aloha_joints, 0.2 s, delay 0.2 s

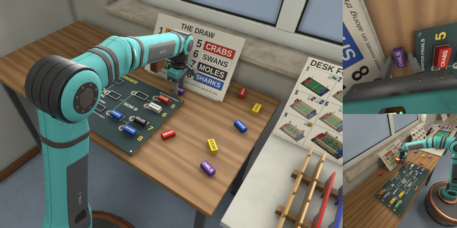R joints -17 13 98 0 69 -86, 740 211 824, 0 0 -100, -97 -24 0, 42. Camera 108 -400 1556, 49 51 -71, 72 -69 0
[-0.301, 0.232, 1.710, -0.002, 1.197, -1.508, 0.38]

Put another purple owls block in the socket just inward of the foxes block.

[-0.301, 0.232, 1.704, -0.003, 1.204, -1.508, 0.00]
